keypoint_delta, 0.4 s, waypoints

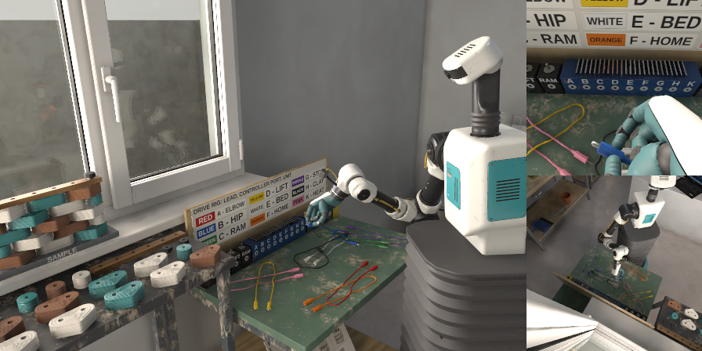R 145 629 1361, -35 83 -44, -50 23 83, 0, tips 18 37 106, 18 58 108, 6 45 62, -10 43 55, -22 42 51. Base. Camera 783, -1 30 95, 100 4 0

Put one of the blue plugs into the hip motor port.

R498494500495497498496498499t502511494i503488492m500500499r499500499l501500500
